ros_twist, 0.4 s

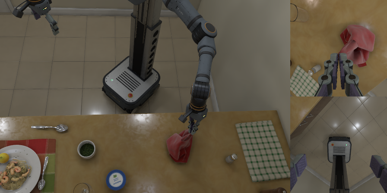R 607 27 502, 0 0 -100, 0 -100 0, 106. L 451 745 278, 24 30 -92, -10 -94 -33, 3. Camera 918 759 1295, -39 -24 -89, -66 75 8

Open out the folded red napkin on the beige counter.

right_twist: {linear: {x: 0.000, y: 0.000, z: 0.000}, angular: {x: 0.00, y: 0.00, z: 0.00}}
right_gripper: {position: 0.106}
left_twist: {linear: {x: 0.044, y: -0.009, z: 0.163}, angular: {x: 0.24, y: 0.03, z: -0.42}}
left_gripper: {position: 0.002}
